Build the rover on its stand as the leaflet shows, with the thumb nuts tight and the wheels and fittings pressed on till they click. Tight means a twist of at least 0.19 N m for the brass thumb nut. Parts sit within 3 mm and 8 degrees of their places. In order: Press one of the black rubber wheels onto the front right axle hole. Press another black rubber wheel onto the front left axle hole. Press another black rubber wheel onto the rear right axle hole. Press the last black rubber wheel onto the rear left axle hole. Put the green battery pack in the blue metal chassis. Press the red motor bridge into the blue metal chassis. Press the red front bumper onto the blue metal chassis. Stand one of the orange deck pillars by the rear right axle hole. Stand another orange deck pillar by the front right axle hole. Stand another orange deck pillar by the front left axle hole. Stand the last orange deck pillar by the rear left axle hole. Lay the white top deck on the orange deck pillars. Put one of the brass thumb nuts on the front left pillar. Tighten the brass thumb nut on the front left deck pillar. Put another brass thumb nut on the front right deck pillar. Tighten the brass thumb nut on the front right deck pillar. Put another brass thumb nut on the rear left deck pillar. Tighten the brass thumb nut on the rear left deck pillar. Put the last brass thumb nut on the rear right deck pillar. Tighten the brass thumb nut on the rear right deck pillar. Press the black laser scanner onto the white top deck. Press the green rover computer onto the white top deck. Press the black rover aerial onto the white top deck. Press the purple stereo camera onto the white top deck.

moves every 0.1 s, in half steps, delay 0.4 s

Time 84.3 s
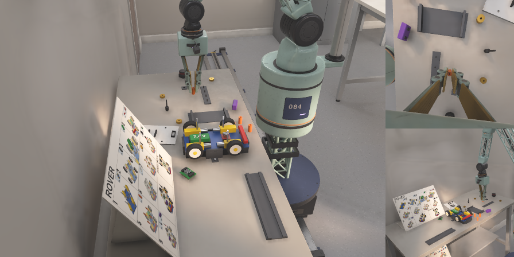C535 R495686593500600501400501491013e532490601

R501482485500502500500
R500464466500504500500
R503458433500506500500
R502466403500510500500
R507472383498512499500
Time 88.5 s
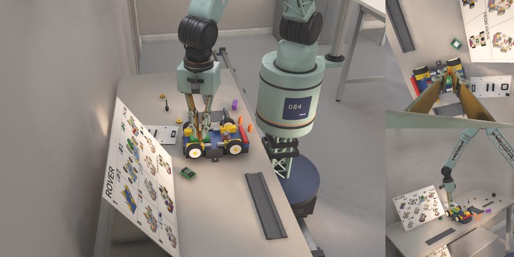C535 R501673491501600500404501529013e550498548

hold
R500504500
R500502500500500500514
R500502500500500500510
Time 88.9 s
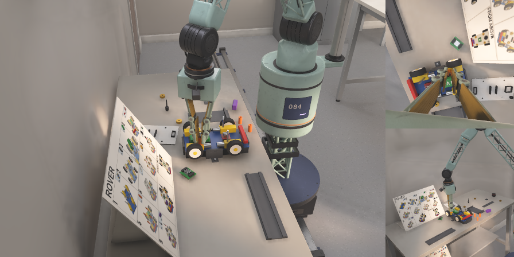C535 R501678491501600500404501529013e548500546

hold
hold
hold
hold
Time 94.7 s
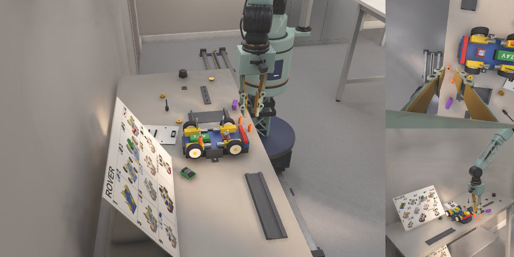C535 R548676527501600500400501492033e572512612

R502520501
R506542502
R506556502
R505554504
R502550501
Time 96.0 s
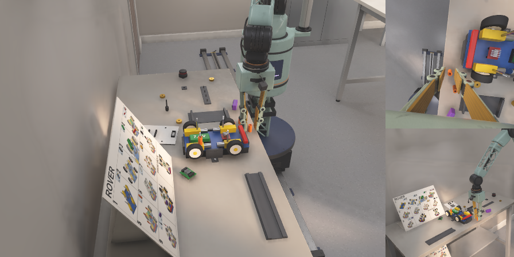C535 R550691528501600501400501492033e570520604

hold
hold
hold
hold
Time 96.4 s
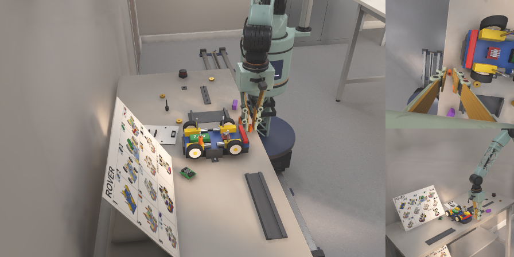C535 R550691528501600501400501492014e570520604

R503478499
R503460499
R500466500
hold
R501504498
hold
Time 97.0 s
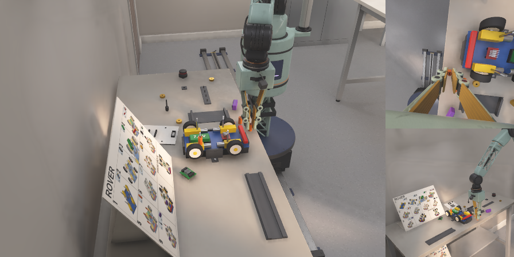C535 R550690527501600500400501492013e571519605

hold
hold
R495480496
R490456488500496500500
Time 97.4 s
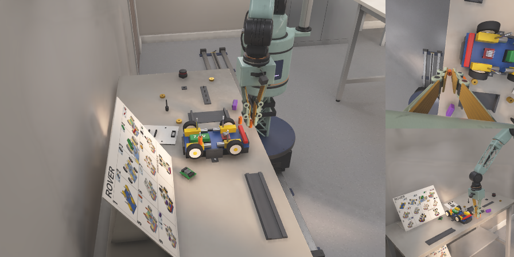C535 R550686527501600501400501492014e571517607

R480436473500490500500
R467434456500486500500
R454444439503480499500
R446456427500474500500
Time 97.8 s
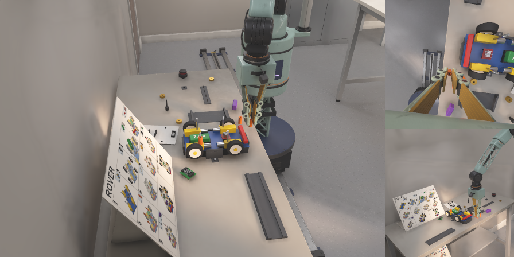C535 R549683527501600500400501491013e571517607

R440468419500472500500
R441472417497474501500
R442476419497474501500
R446480431497476503500
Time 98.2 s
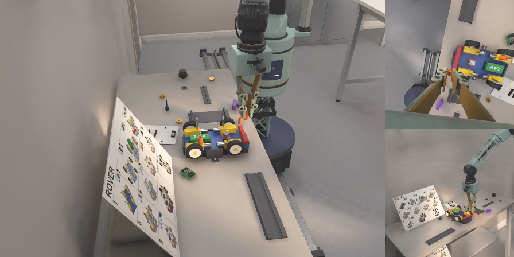C535 R542670516501600501402502478013e569516609

R459494449495482502500
R474508467495488502500
R487510483
R496504494497498501500
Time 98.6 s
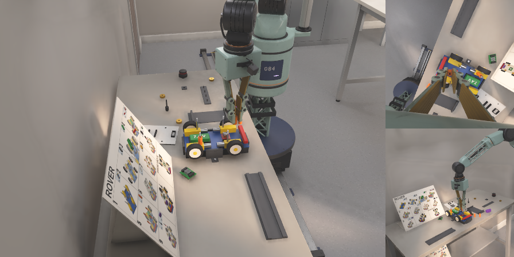C535 R530663500502600503409503460013e563527600

hold
hold
R499506502
R499510502
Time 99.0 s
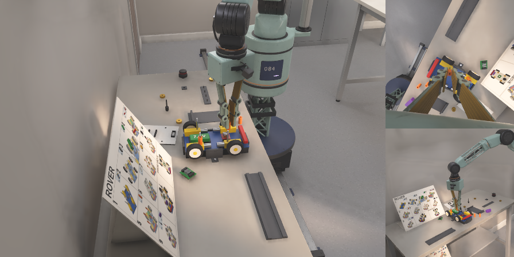C535 R525664494501600501412502453013e560533596

R499516502
R499514502
R500510500
hold
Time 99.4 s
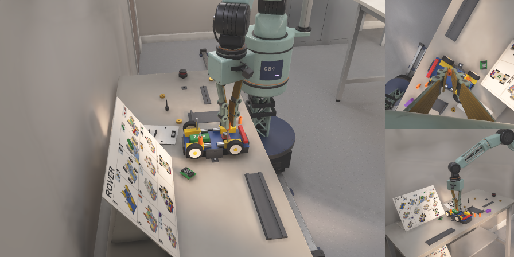C535 R525665494501600501412501453013e560533596

hold
hold
R499518502
R499536502
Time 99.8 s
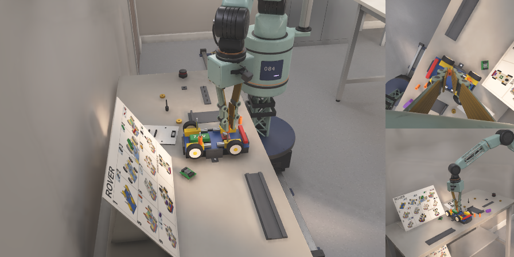C535 R525667494501600501412501453013e559534596

R500550500
R500544500
R498532499
R498520499
R500510500
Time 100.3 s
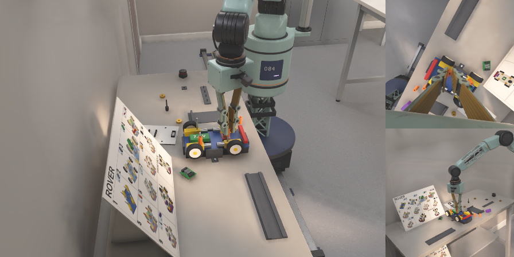C535 R525672494501600501412501453013e559535595

hold
hold
R500506500
R498504499500500500514
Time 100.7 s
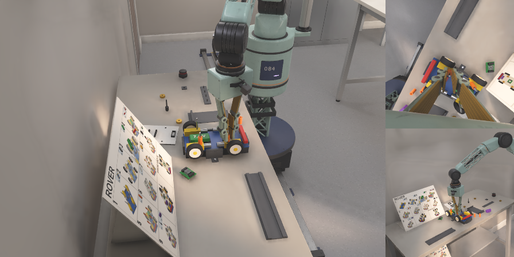C535 R525678494501600501412501453013e558538593

R498504499500500500510
hold
hold
hold
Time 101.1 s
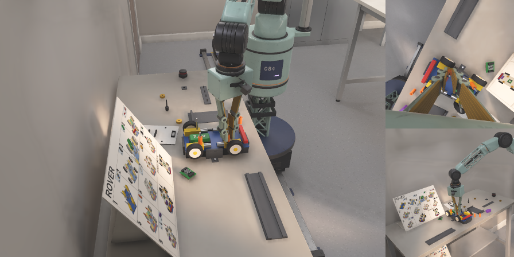C535 R525678494501600501412501453013e558538593

hold
hold
hold
R500474500
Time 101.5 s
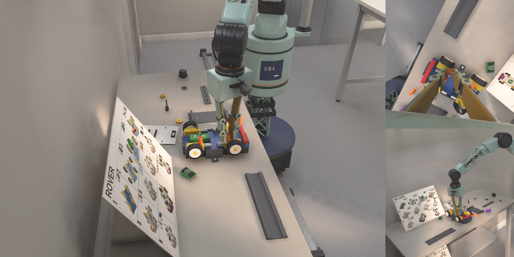C535 R524678494501600501412501453024e558539592

R500446500
R502418507500504500500
R506416517500508500506
R519440554500520500500
R532472588500534500505
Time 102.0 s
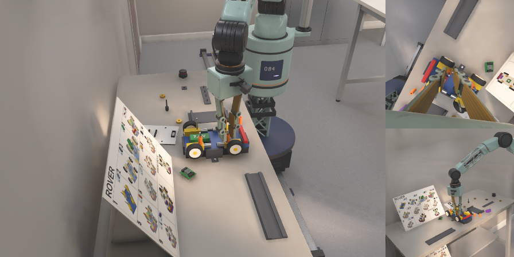C535 R524675494501600501412501453024e558538593

R539494608503542499500
R541498611503542499500
R540508606503542499500
R538518605505542498503
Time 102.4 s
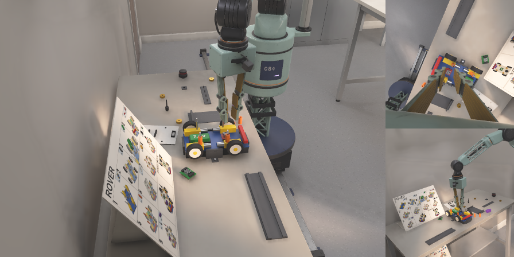C535 R527661502500600500407500463030e561527601

R535532598505540498500
R530546588505536498500
R522568563505524498500
R512588536505514498500
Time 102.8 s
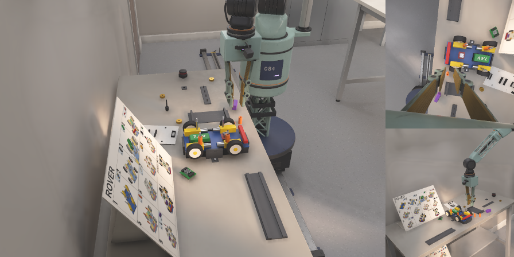C535 R535661525500600498400500494029e566510616

R504586512
R499562502
R498532499500500500500
hold
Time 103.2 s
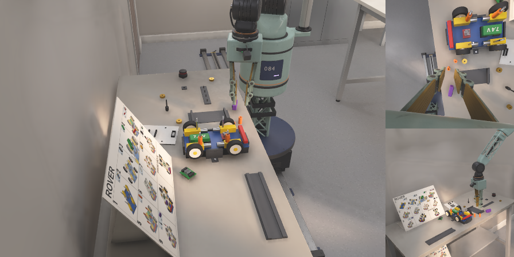C535 R541673541500600498401501516032e568504622

hold
hold
R503516499
R504530499
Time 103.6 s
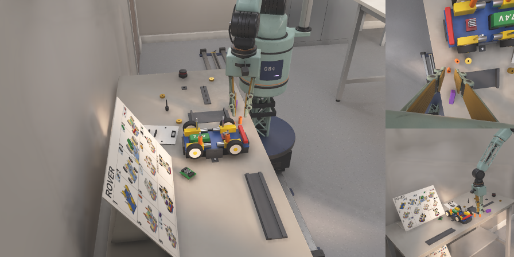C535 R541685541501600500402501518032e566511615

R505536498
R504526499
R502514501
R500506500
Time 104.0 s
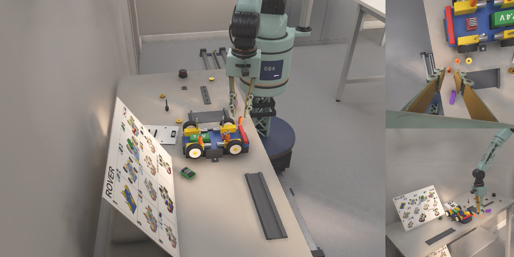C535 R541686542501600500402501518032e566511614

hold
R500500500500500500468
hold
hold
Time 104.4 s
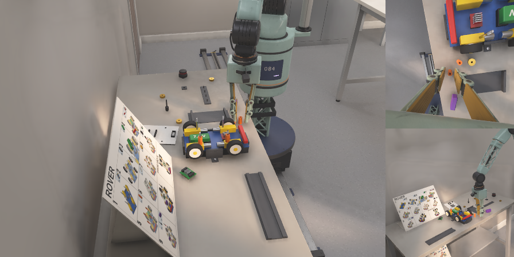C535 R542691541501600500402501518032e565515611

hold
hold
hold
hold
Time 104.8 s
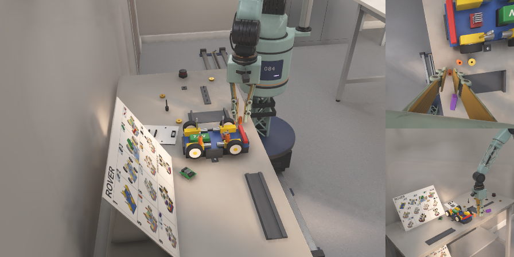C535 R542691541501600500402501518015e565515611

hold
R500478500
R500460500
R500466500
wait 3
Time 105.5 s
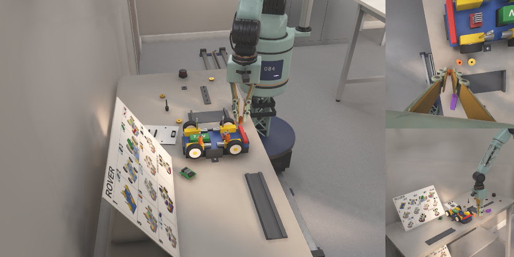C535 R542690541501600500402501518013e566514612

R498476499
R494450494
R479430475500504500500
R462432452502506501500
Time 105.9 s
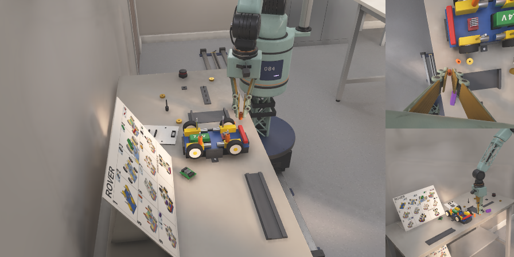C535 R542686541501600500402501518013e566512614

R449436437503508499500
R442442426500510500500
R439452422500510500500
R444464426497510501500
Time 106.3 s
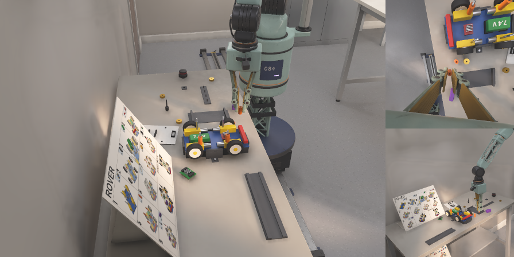C535 R540677539500600499402501519013e567508618

R457490444497508501500
R473510464
R485516482497502503500
R495506496
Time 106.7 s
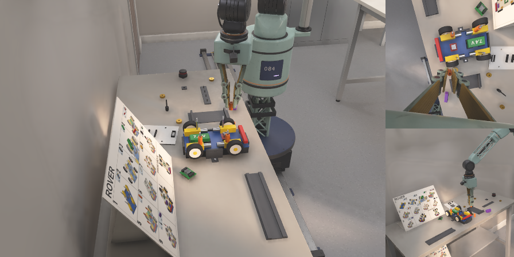C535 R529664525502600501403501525013e562512614

hold
hold
R502506501
R503510499500500500500
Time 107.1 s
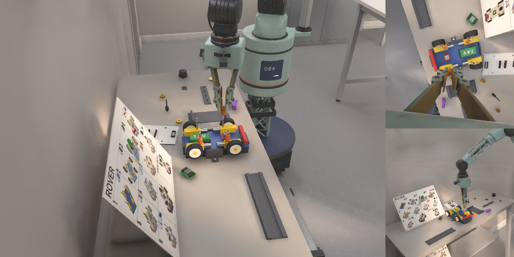C535 R522663516502600501404501528013e559519609

R503514499
R502514501
R500510500
hold
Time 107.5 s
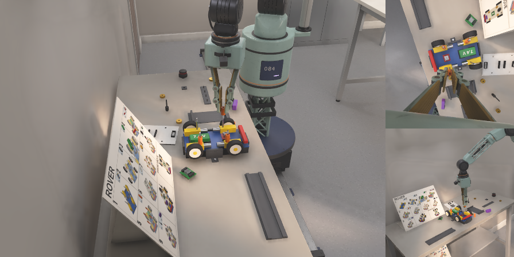C535 R522663516501600500404501529013e559518610

hold
hold
hold
R502520501
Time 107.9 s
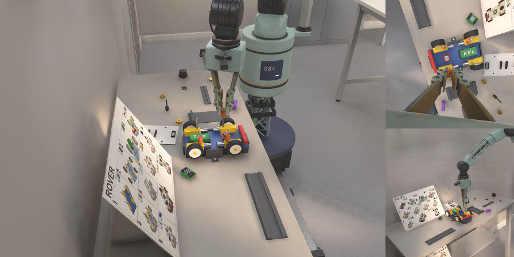C535 R523666516501600500404501529013e559519609

R502538501
R502550501
R504542501
R502532501
R502524501
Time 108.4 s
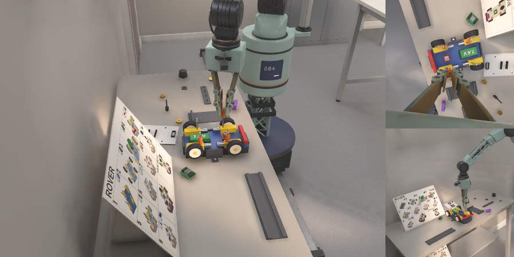C535 R523667516501600500404501529013e559519609

hold
hold
R502504501500500500514
R502504501500500500510
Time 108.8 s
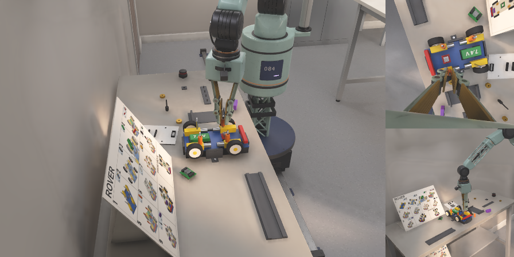C535 R522676516500600500404500529013e558523606

R502502501
hold
hold
hold
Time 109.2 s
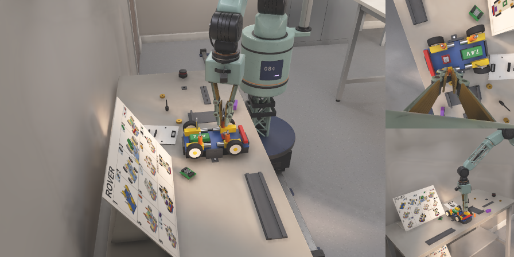C535 R523677516500600500404501529013e557523605

hold
hold
hold
R500478500
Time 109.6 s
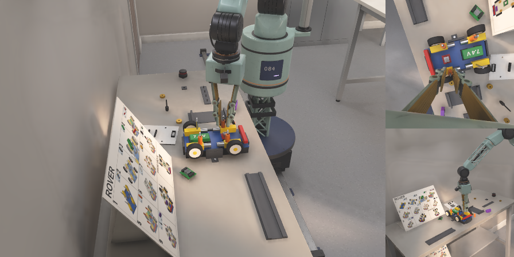C535 R523678516501600500404501529024e557523605

R500452500
R501422504
R505416510500494500500
R524434539501474498500
R544470565503456499500
R550520574503454499500
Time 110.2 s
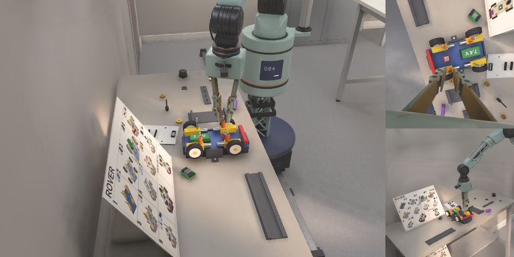C535 R523673516500600499404501529024e558521607

R542558564503460499500
R526588539503474499500
R511594517
R501582503503498499500
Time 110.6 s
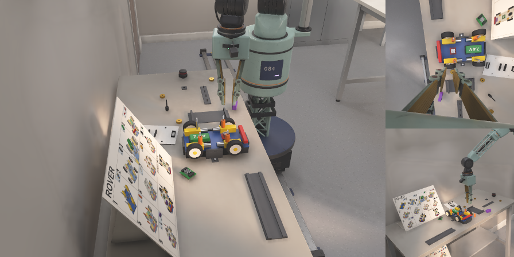C535 R529660526501600499400501508024e563510617

R499562502
R501530503
hold
hold
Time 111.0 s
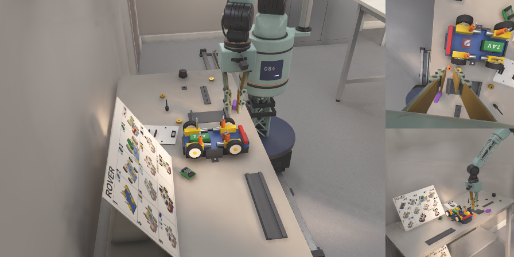C535 R533678533501600500400501492024e564511615

hold
R501518498
R503534497
R503540497
